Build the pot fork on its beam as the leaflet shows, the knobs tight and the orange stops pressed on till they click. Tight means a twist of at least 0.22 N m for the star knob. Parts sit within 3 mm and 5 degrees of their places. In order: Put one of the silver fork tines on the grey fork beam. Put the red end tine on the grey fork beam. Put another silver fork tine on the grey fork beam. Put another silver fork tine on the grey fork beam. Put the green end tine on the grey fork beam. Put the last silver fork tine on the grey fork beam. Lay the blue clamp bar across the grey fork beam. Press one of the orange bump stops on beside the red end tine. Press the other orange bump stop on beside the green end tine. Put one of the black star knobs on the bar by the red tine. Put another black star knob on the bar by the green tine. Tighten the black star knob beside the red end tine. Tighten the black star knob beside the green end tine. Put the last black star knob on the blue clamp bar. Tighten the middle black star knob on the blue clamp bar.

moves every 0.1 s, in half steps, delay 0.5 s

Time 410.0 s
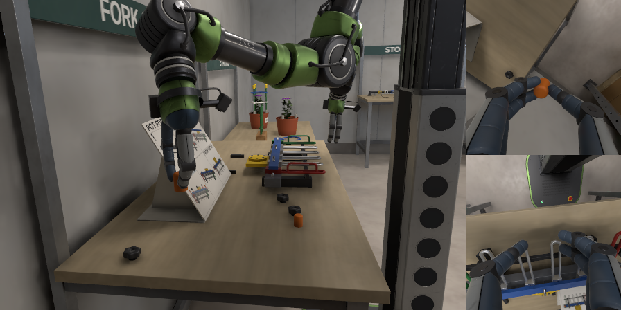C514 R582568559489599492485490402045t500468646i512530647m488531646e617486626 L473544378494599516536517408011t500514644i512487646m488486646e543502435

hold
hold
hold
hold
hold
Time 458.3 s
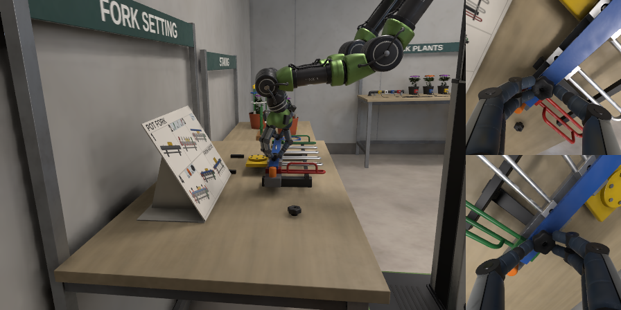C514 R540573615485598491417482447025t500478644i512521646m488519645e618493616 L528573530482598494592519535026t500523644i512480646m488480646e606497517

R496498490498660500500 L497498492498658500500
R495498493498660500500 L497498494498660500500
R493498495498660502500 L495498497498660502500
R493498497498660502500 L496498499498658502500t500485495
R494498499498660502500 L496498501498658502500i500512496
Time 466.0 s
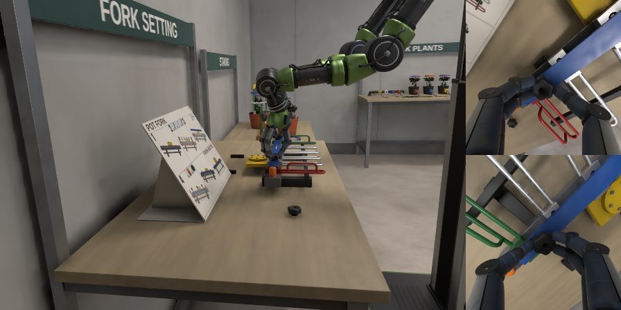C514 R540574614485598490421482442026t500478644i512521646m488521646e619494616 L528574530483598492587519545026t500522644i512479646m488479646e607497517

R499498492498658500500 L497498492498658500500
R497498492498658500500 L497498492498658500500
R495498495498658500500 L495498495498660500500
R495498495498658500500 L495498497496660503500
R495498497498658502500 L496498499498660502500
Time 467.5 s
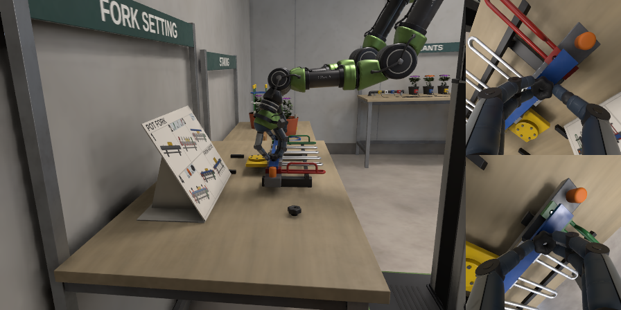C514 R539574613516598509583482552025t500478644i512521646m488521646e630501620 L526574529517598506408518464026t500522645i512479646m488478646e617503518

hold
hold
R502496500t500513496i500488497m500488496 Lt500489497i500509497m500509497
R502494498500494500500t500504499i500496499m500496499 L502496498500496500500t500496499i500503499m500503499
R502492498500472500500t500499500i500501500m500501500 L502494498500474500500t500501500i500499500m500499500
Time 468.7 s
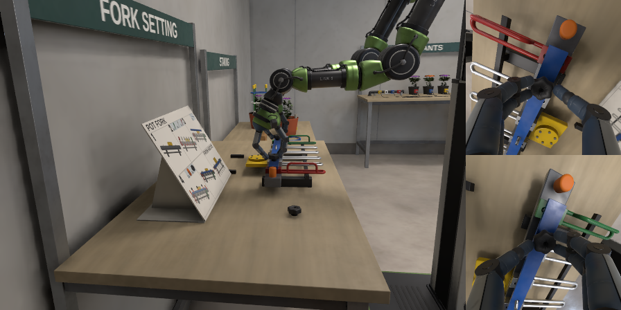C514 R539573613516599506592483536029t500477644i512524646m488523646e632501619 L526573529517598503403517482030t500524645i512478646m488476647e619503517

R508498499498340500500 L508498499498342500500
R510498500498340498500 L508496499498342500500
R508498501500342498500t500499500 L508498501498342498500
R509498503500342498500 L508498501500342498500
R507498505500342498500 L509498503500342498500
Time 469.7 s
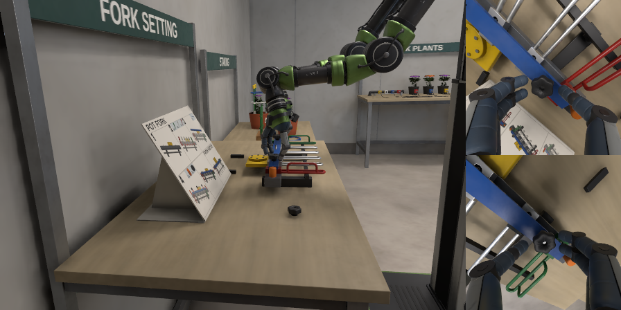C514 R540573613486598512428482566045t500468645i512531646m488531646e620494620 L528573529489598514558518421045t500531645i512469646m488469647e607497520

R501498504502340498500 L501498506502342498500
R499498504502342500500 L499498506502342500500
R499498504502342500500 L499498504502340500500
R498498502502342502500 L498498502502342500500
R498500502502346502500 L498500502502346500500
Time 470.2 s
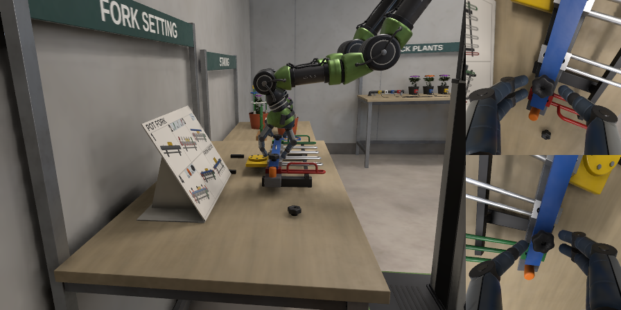C514 R540573614483598493408482466046t500468645i512531646m488531646e618493617 L528573530482598497597518515045t500531645i512469646m488469647e605496518

R498504500502352502500 L498502502502354502500
R498504500502372502500 L498504500500372502500
R496504501500394502500 L498504500500394502500
R498502502500432502500 L498502502500432502500
R500500502500464502500 L500500502500464502500
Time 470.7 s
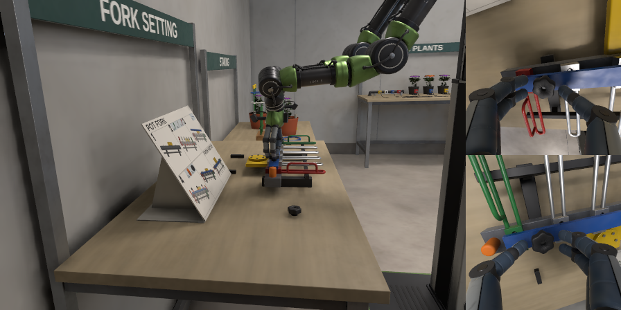C514 R539573614498598482489482402046t500468645i512531646m488531646e623496615 L527573530495598483530518594045t500531645i512469646m488469647e610499516

L502500502
hold
hold
hold
Rt500508500i500492500m500492500 Lt500493500i500508500m500508500
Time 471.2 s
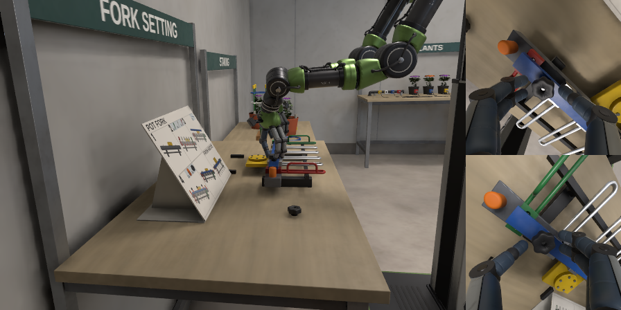C514 R539574614512598487566482427046t500468645i512531646m488531646e629500616 L527574530509598485450518585045t500531645i512469646m488469647e616502515

Rt500502500i500498500m500498500 Lt500498500i500501500m500502500
Rt500510498i500492499m500492499 Lt500490498i500508499m500508499
Rt500505500i500495500m500495500 Lt500496500i500504500m500505500
Rt500504500
Rt500498501i500496500m500496500 Lt500503501i500504500m500504500
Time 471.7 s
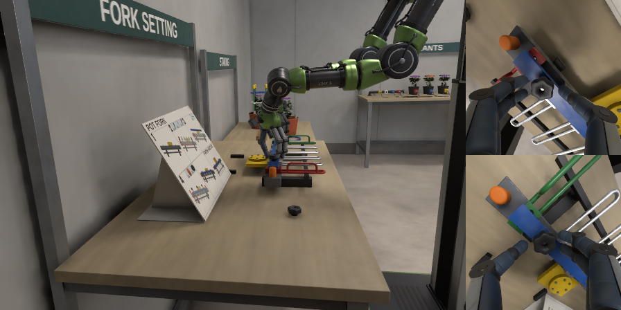C514 R539574614512599488571483431045t500468645i512531646m488531646e630500617 L527574530510598486445517582045t500531645i512469646m488469647e616502515

Rt500504499m500497499 Lt500500501i500501500m500501500
Rt500514495i500490497m500490497 Lt500490497i500507498m500508498
Rt500523490i500484494m500484494 Lt500485495i500509497m500510496
Rt500523491i500484494 Lt500489496i500506498m500508497
R502498500500514500500i500483494m500484495 L504498499500514500500t500489496i500507498m500509497
R504498501500540500500t500520492 L504496499500540500500t500487496i500509498m500511497
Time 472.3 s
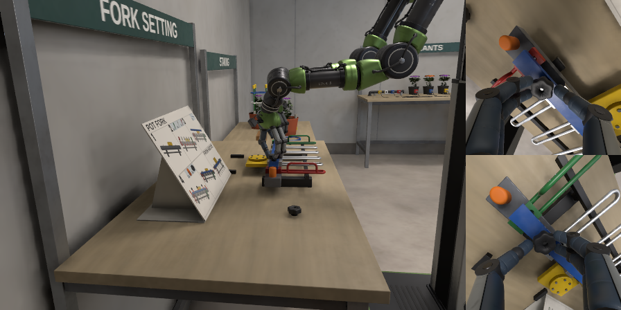C514 R539574614512599488571483431030t500475645i512523647m488522646e630500617 L527574530510598486445517582031t500526645i512477646m488477647e616502515

R506498501500574500500m500485495 L506496499500574500500t500486495i500510497m500512496
R508498501500606500500 L508496501500604500500t500484494i500511496m500513496
R510498500500630500500t500520493i500484495 L510498500500630500500t500482494i500512496m500514496
R510498500500644500500t500519493 L510498498500646500500t500480492i500514495m500515495
R510498498502654500500 L510498498502654500500
R510498496502658498500i500485495m500486496 L510498496502658498500
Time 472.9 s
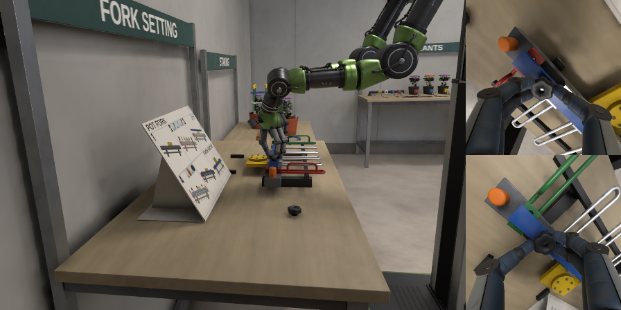C514 R539574614512599487566483427025t500478644i512521646m488521646e629500616 L527574530509598485451518585027t500523644i512479646m488479646e616502515

R509498494502660498500 L509496494502658498500t500481493i500513496
R509498492500658498500 L509496492500660498500
R507498493500658498500 L507496491500660498500
R507498491498658498500 L507496491498660498500
R505498491498660498500t500518494m500487496 L505498491498658498500
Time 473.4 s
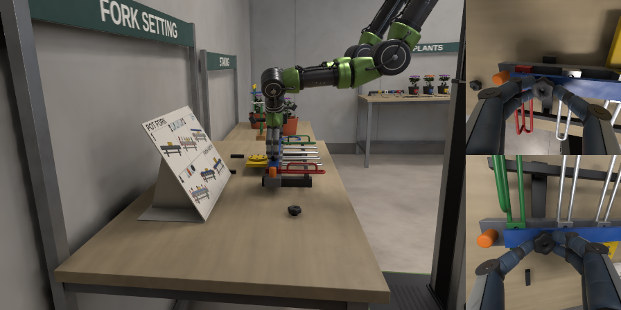C514 R540574615497598482488482402025t500478644i512521646m488521646e624497616 L527574530493598483532518593026t500523644i512480645m488480646e611499516

R502498489498660498500 L502498489498658498500
R500498490498660498500 L500498490498658498500
R498498490498660500500i500486495 L498498490496658499500
R497498492498660500500 L499496492496660501500t500483494m500514495
R497498492498660500500 L497496492496660501500
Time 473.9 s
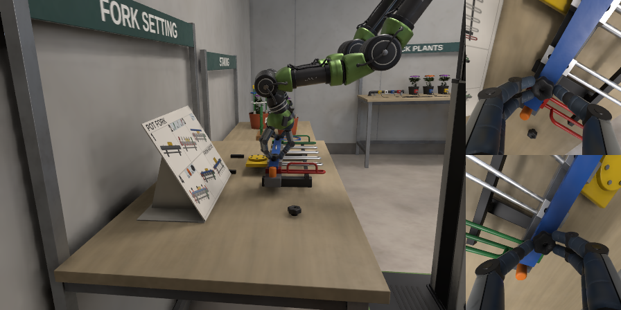C514 R540574614483598495407482466025t500478644i512521646m488520646e617492617 L528574530481598498597519514026t500523644i512480646m488480646e605496518

R495498495498660500500t500517494m500488496 L495498495498660500500i500513495
R495498495498660502500 L495498495498658500500m500514495
R495498497498660502500 L495498497498658502500
R496498499498658502500 L496498499498658502500
R496498501498656502500 L496496501498656502500
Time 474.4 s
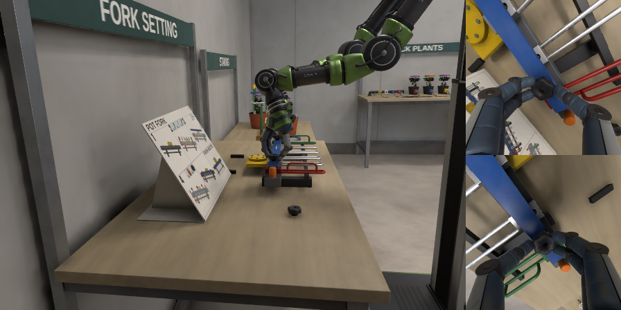C514 R540574613487598513429482568026t500478644i512521646m488521646e619494619 L528574529490598515557518420026t500523644i512479646m488479646e607497520

R496498503500652502500 L496496503500652502500
R496498503501638504500 L498496502500638502500
R498498502501618504500 L498496502501618504500
R500498502501586504500 L500496502501586504500
R500498500500552502500 L500496500503552504500
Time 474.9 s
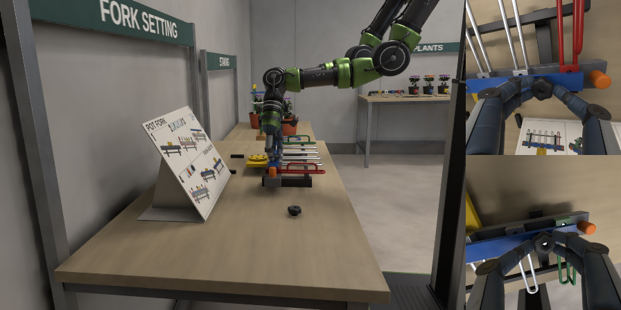C514 R539574613506598517529482594026t500478644i512521646m488521646e626499620 L527574529509598516454518413026t500522644i512479646m488479646e614501519

L500496500502524502500
hold
hold
hold
Rt500513496i500489497m500490497 Lt500488496i500510497m500512496
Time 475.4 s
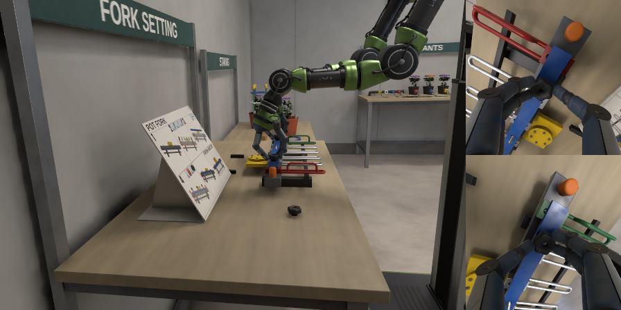C514 R539574613516598506592483535026t500478644i512521646m488521646e632501619 L526574529518598502403518483026t500522644i512479646m488479646e618503518

R502496500500496500500t500504499i500496499m500497499 L502494498502494500500t500496499i500504499m500504499
R502492498500472500500t500499500i500501500m500501500 L502492498502472500500t500501500i500499500m500499500
R504490497500444500500t500498500i500502500m500502500 L503490495502444500500t500502500i500498500m500498500
R503490495500408500500t500497500i500503500m500503500 L503490495502408500500t500503500i500497500m500497500
R505492495500382500500t500496500i500503500m500504500 L506490497502382500500t500504500i500496500m500497500
R507496495500362500500t500494501i500507500m500508500 L506494497500362500500t500506501i500493501m500493500
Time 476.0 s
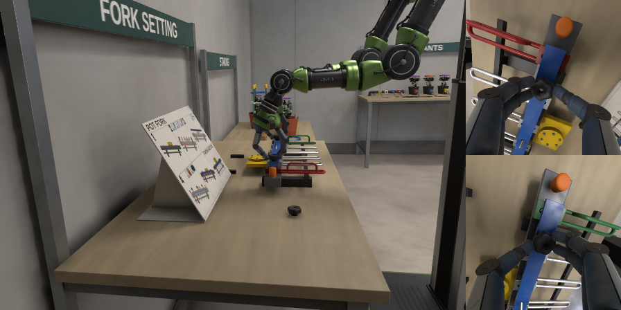C514 R539574613517599505595483525026t500478644i512521646m488521646e632501619 L526574530517599500402517493026t500522644i512479646m488479646e619503517

R507500495498350500500t500494501i500506500 L506498497498350500500t500506501i500493501m500494500
R508500497498344500500 L506500497498344500500m500496500
R506500499498342498500 L506498497498342500500i500497500
R506498499498342498500 L508498499498340500500
R508498501498342498500t500499500 L508498499498340498500t500501500
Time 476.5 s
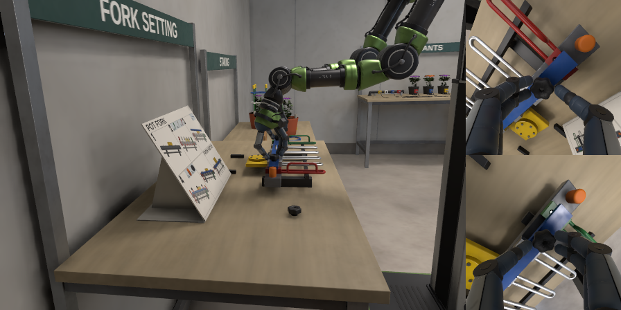C514 R539573613513598513571482568034t500474644i512525647m488525646e631501619 L527573529515598510417518447034t500526644i512476646m488474647e618503518

R508498501498342498500 L510498500500342498500
R509496503498342498500 L509498503500342498500
R507496503500342498500 L509498503500342498500
R507496505500342498500 L507498505500342498500
R505498505502342498500 L507496503500342498500
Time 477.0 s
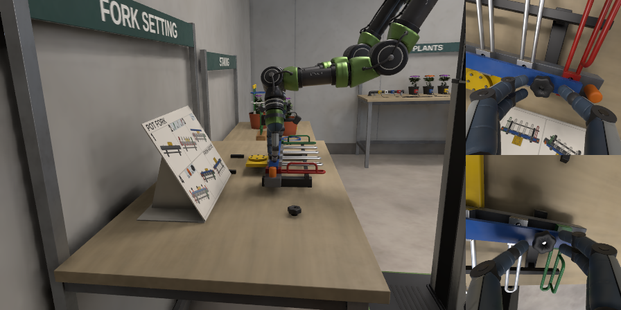C514 R540573613495598518473482595045t500469645i512531647m488531646e624497620 L527573529498598518508518402045t500531645i512469647m488469647e612500520

R505498505502342498500 L505496505502342498500
R503498506502342498500 L505498505502342498500
R501498506502342498500 L503498506502340498500
R501498504502340500500 L503498506502340498500
R501498504502340500500 L501498506502340500500
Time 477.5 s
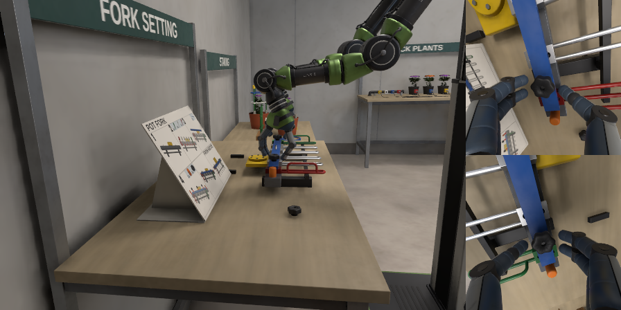C514 R540573614482598503404482519045t500468645i512531647m488531646e618493619 L528573529483598506591518463046t500532645i512469647m488469647e606496519

R499498504502340500500 L499496504502342500500
R498498502502342500500 L498498502502342500500
R496500503502346500500 L496500503502346502500
R498504500502354502500 L498504502502354502500
R498504500502372502500 L496504501500372502500
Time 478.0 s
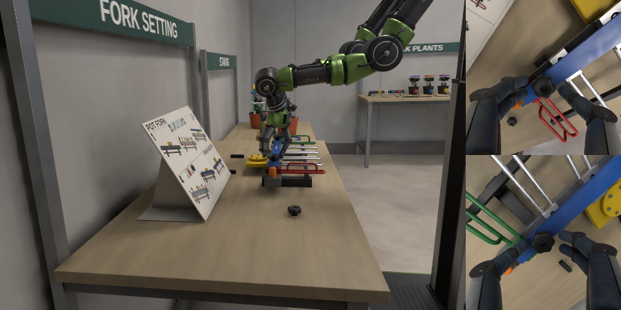C514 R540573614489598486439482423045t500468645i512531647m488531646e619493616 L528573530487598488574518565046t500532645i512469647m488469647e606497517

R498504500500396502500 L498504500500396502500
R498502500500432502500 L498502502500432502500
L502500502500464502500
hold
hold
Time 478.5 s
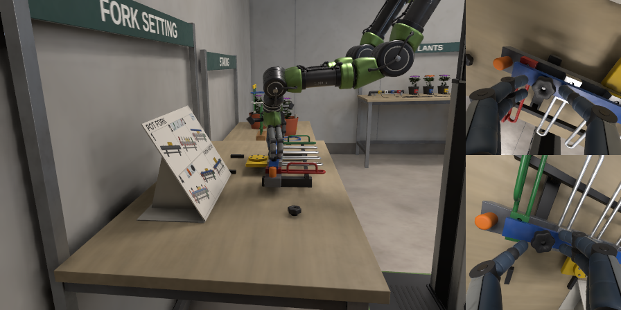C514 R539573614508598484538482409045t500468645i512531647m488531646e626498616 L527573530504598483479518596046t500532645i512469647m488469647e613501515

L502498500
hold
Rt500508500i500492500m500492500 Lt500492500i500508500m500508500
Rt500502500i500498500m500498500 Lt500497500i500502500m500502500
Rt500511497i500492498m500492498 Lt500489497i500508498m500509498
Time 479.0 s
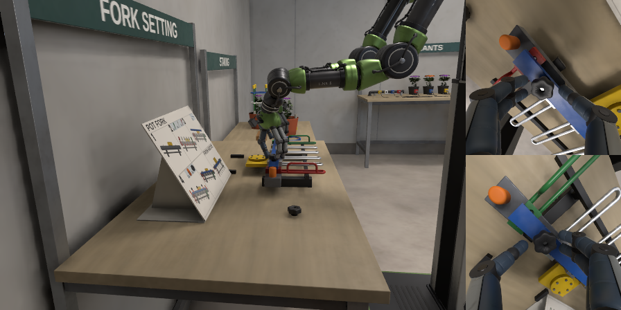C514 R539574614512599488570483430045t500468645i512531647m488531646e629500616 L527574530510598486444517581046t500532645i512469647m488469647e616502515

Rt500505500i500495500m500495500 Lt500495500i500505500m500505500
Rm500496500
Rt500497501i500500501m500497501 Lt500503501i500503501m500503501
Rt500499500m500499500 Lt500497500i500502500m500502500
Rt500510497i500492498m500494499 Lt500487496i500509497m500509497
Rt500520493i500485495m500487496 Lt500478491i500515494m500515494
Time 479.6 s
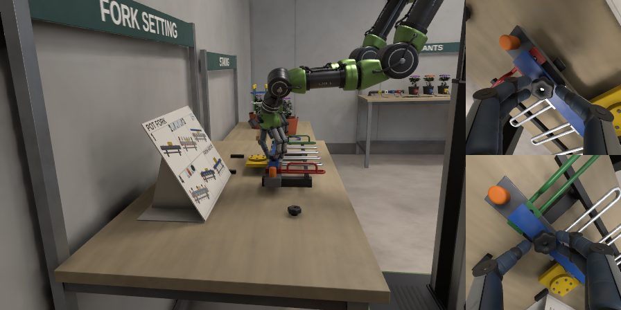C514 R539574614512599488570483430033t500475644i512525646m488526646e629500616 L527574530510598486444517581033t500525644i512475646m488475646e616502515

R502498502 Lt500478491m500515495
R504498501500512500500t500516495 L504498499500512500500i500514495m500515495
R506496501500536500500t500514495i500487496 L506498499500536500500t500481493
R506496501500566500500t500513496m500489497 L506498499500568500500i500514496
R509498503500596500500t500514495 L508498499500598500500
R511498502500618500500t500516494i500487496m500488496 L510498498500620500500
R511498502500634500500t500518494i500486496 L510498498500634500500
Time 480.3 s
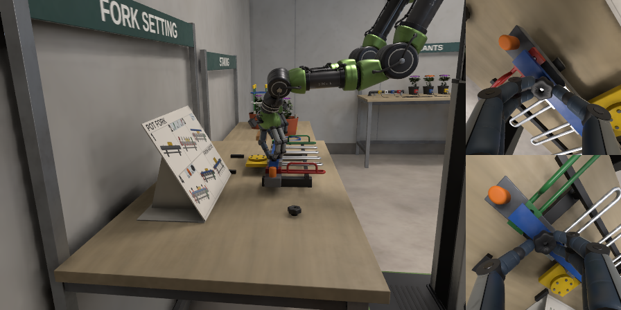C514 R538574614512599488570483430026t500479644i512523646m488521646e629500616 L526574530510598486444517581026t500522644i512479646m488479646e616502515

R510498500502640500500t500515495i500488496m500489496 L510498496500642498500
R512498498502644498500t500517494i500486496m500488496 L509498494500646498500
R512498496502646498500 L509498494500648498500t500482494i500512496m500514496
R511498494500646498500 L509498492502648498500m500513496
R509498494500644498500 L507498491500646498500
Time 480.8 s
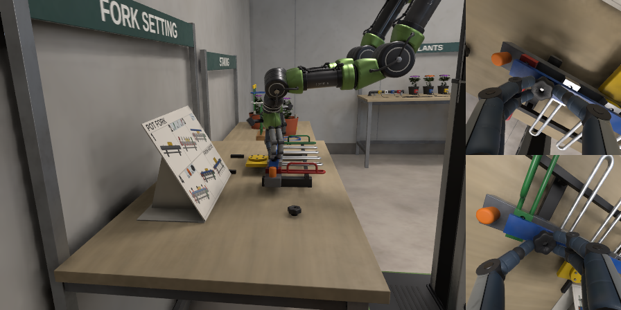C514 R539574615505598483532482407026t500478644i512522646m488521646e627499616 L527574531502598482486518597026t500522644i512480646m488479646e614501515

R509498492500644498500 L507498491500646498500t500482494
R507498491500644498500 L505498491498646498500
R505498491498646498500 L502498489498648498500
R504498489498646500500t500516495i500487496 L500498490498648498500
R502498489498644500500 L500498490498648498500
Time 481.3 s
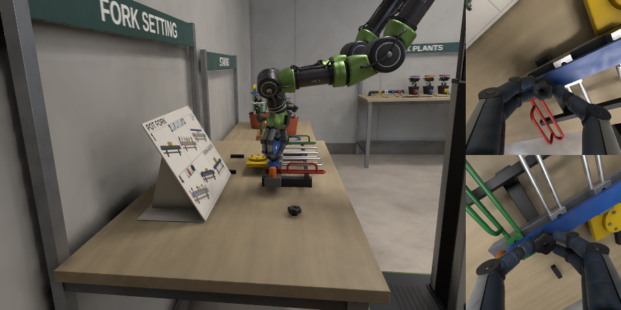C514 R540574615489598487439482423026t500478644i512522646m488520646e619494616 L528574530486598488574518564026t500523645i512480646m488479646e607497516

R500498490498644500500 L498498490498646498500
R498498490498644500500 L499498492498648500500t500483494i500511497m500512496
R497498492498646500500 L497498492498646500500
R495498493498646500500 L495498495498646502500
R495498495498646500500t500514495i500487496m500489496 L495498497498646502500t500484495
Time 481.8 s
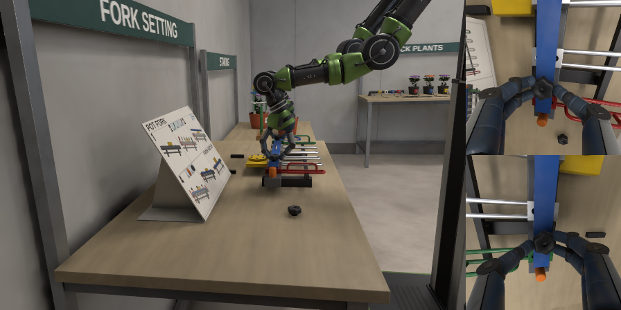C514 R541574614483598502402482510026t500478644i512522646m488521646e616492618 L528574530483598506594518471026t500523645i512480646m488479646e605496519

R493498497500646502500 L495498497498646502500t500485495
R494498499500646502500i500488496 L496498499498646502500
R494498499500646502500t500509498i500492498m500493498 L496498501498646502500
R496498501500642502500 L498498502498644502500
R496498503498638502500t500510497 L498498502498640502500
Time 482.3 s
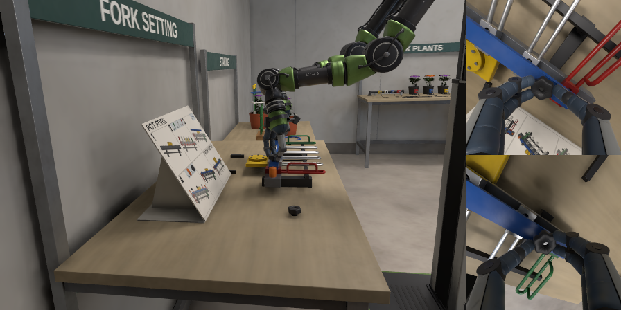C514 R540574613493598516456483588026t500478645i512522646m488521646e621495620 L527574529496598518525518405026t500522644i512479646m488479646e609498520

R496498503498626502500t500512496i500490497m500490497 L498498502498628502500
R500498502498608502500t500512496i500490497m500488496 L500498502500610502500
R504498497500580502500t500511496m500485495 L502498498500582502500t500488496m500510497
R503498495502548502500t500510497i500494498m500485495 Lt500491497i500515495m500508497
Ri500495498m500486495 Lt500492498i500514496m500506498
